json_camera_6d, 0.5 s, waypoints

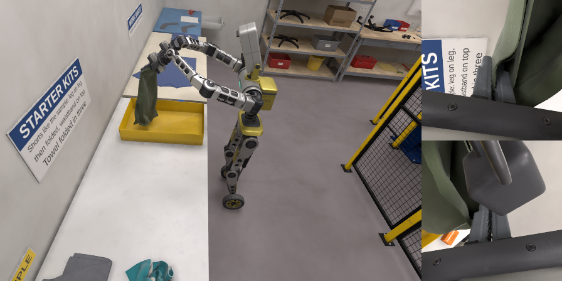R -358 -521 1481, -88 45 14, -45 -69 -57, 4. L -405 -426 1403, -89 32 31, 45 69 57, 4. Base. Camera 2010, 11 -72 -68
{"right": {"position": [-0.358, -0.521, 1.481], "rotation": [0.160, 0.562, -0.812, -0.449, -0.691, -0.567], "gripper": 0.004}, "left": {"position": [-0.405, -0.426, 1.403], "rotation": [0.031, -0.648, 0.761, 0.446, 0.690, 0.569], "gripper": 0.004}, "base": [0.000, 0.000, 0.000]}

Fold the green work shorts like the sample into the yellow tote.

{"right": {"position": [-0.358, -0.524, 1.483], "rotation": [0.146, 0.567, -0.811, -0.453, -0.690, -0.564], "gripper": 0.001}, "left": {"position": [-0.404, -0.423, 1.399], "rotation": [0.023, -0.645, 0.763, 0.450, 0.689, 0.569], "gripper": 0.005}, "base": [0.034, 0.000, 0.000]}
